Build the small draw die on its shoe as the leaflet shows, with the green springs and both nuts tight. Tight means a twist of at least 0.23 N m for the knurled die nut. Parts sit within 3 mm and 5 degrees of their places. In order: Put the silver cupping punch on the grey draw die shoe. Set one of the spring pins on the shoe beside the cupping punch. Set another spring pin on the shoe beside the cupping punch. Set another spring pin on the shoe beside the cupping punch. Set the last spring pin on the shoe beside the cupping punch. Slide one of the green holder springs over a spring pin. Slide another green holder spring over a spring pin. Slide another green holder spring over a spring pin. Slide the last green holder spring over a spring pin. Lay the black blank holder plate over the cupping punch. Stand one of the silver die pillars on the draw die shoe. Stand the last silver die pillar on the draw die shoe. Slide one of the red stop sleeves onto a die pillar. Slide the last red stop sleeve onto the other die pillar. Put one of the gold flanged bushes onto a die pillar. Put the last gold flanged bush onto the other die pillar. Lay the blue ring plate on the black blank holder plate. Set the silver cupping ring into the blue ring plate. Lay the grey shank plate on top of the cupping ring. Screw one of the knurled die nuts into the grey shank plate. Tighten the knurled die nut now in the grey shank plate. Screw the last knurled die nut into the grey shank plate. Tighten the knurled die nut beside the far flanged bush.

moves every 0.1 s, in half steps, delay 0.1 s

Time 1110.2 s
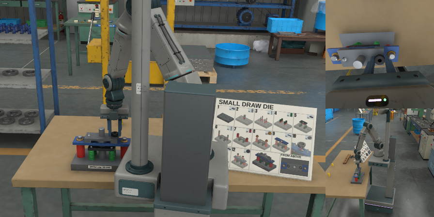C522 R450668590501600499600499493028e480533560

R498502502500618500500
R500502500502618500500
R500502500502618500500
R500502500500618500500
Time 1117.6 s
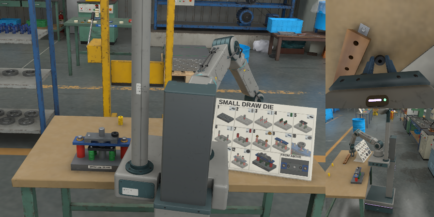C522 R606701647500600499556499417028e561579608

R500500500500500500490
R500500500500500500490
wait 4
R498492502
R498482502
R498466502
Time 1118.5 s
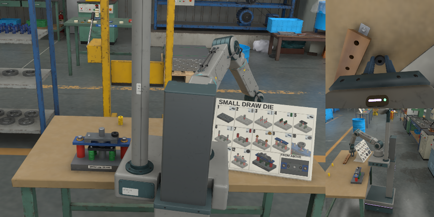C522 R605699647500600499556499417028e561578608

R500458502
R500462502
R500476500
R502488500
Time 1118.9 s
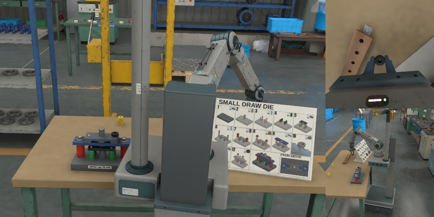C522 R605692648500600499556499417028e559573606

hold
hold
hold
R480488498500492500500
R458476500500480500500
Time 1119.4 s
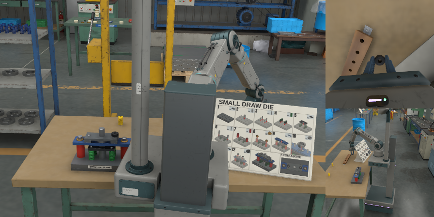C522 R605691648500600499556499417028e558571606

R433462512500464500500
R412456526500452500500
R395452540500444500500
R386452545500438500500e433462496
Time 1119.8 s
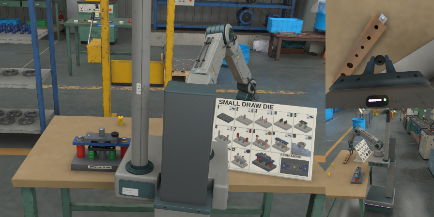C522 R593685650500600500574500432028e552564605

R383458539500436500500
R380464529500434500500
R376468510498434500500
R375468494498436500500
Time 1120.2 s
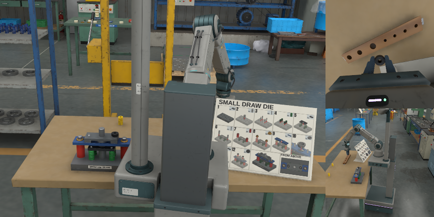C522 R565675658501600500598499479028e536554602

R382472481500436500500
R393476472500436502500
R400480463500436502500
R402480459500436500500
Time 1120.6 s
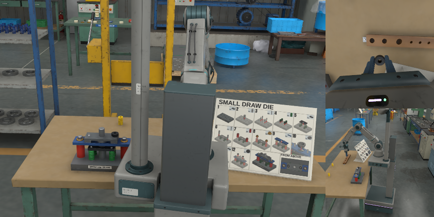C522 R541669653501600500597499526028e528545595

R403478453500436500500
R405478451498436500500
R409482450498434500500
R409484452500436500500
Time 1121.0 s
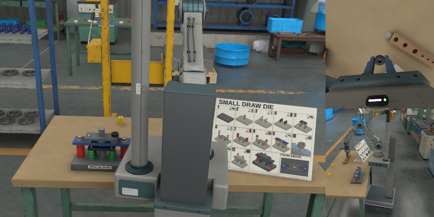C522 R522665643501600500574499568028e522538588

R410484456500436500500
R412484460500436500500
R414484464498436500500
R414484466498436500500
